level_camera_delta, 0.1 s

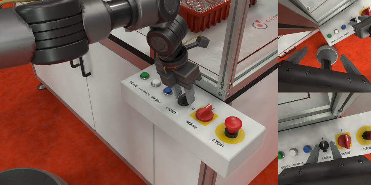R 104 549 643, 25 96 11, 65 -8 -76, 36. L -35 387 793, 0 100 0, -7 0 -100, 110. Camera 573, -2 64 77, 100 3 0

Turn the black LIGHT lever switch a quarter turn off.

R500500500500500500492
